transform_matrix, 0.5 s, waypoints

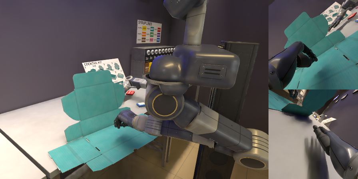R 499 -358 876, 8 43 -90, 17 88 44, 30, tips 55 104 75, 27 143 97, 4 154 102, -18 145 97, -40 122 85. L 294 -1 948, 50 -28 -82, -71 40 -58, 0, tips 12 -53 120, 21 -44 123, 6 -57 128, -11 -46 120, -28 -53 110. Base. Camera 10 665 1368, 32 -90 -31, -94 -35 4
right matrix: -0.981 0.175 0.085 0.499 0.194 0.879 0.435 -0.358 0.001 0.443 -0.897 0.876; gripper: 0.030; thumb: 0.055 0.104 0.075; index: 0.027 0.143 0.097; middle: 0.004 0.154 0.102; ring: -0.018 0.145 0.097; little: -0.040 0.122 0.085
left matrix: -0.489 -0.714 0.501 0.294 -0.872 0.398 -0.284 -0.001 0.004 -0.576 -0.817 0.948; gripper: 0.000; thumb: 0.012 -0.053 0.120; index: 0.021 -0.044 0.123; middle: 0.006 -0.057 0.128; ring: -0.011 -0.046 0.120; little: -0.028 -0.053 0.110
base: 0.000 0.000 0.000

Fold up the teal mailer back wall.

right matrix: -0.982 0.169 0.083 0.498 0.188 0.886 0.424 -0.357 -0.002 0.432 -0.902 0.876; gripper: 0.029; index: 0.028 0.144 0.096; middle: 0.004 0.153 0.102
left matrix: -0.491 -0.710 0.504 0.294 -0.871 0.398 -0.287 -0.001 0.003 -0.580 -0.815 0.948; gripper: 0.028; thumb: 0.056 -0.103 0.075; index: 0.026 -0.140 0.101; middle: 0.004 -0.148 0.107; ring: -0.018 -0.144 0.100; little: -0.043 -0.117 0.090
base: 0.000 0.000 0.001
